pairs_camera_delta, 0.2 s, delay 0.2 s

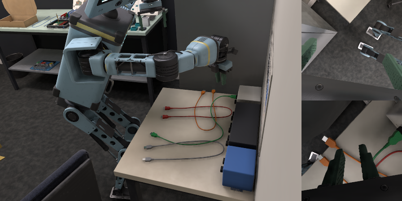R 346 -96 1358, 21 76 61, 59 40 -70, 25. L 15 -383 1430, 16 95 27, -98 19 -7, 110. Base. Camera 819, -11 -82 -56

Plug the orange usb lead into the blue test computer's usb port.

R: position x=-14 y=+2 z=+40 rotation rx=-2.8 ry=-24.7 rz=-17.3 | L: position x=+0 y=+0 z=+0 | base forward=+0 left=+0 turn_left=+0.0
